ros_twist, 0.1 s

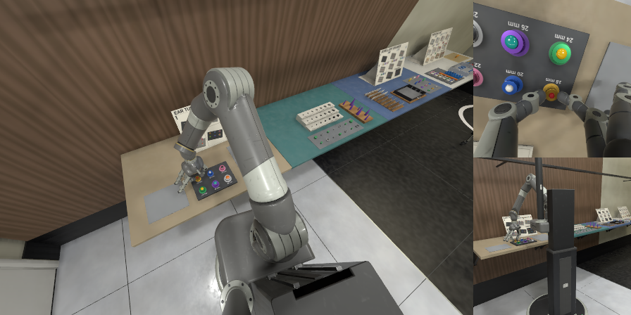R 496 239 48, -2 4 -100, -35 93 4, 20, tips 0 -24 176, 30 118 163, 0 20 178, -30 113 167. Base. Camera 9 137 871, 55 -16 -82, -28 -96 0

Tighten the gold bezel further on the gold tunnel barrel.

twist: {linear: {x: 0.000, y: 0.000, z: -0.010}, angular: {x: 0.00, y: 0.00, z: 0.00}}
gripper: {position: 0.006}
thumb: {thumb_x: 0.000, thumb_y: -0.020, thumb_z: 0.001}
index: {index_x: 0.000, index_y: -0.029, index_z: 0.011}
middle: {middle_x: 0.000, middle_y: 0.030, middle_z: 0.010}
ring: {ring_x: 0.000, ring_y: -0.037, ring_z: 0.018}
cmd_vel: {linear: {x: 0.000, y: 0.000}, angular: {z: 0.00}}
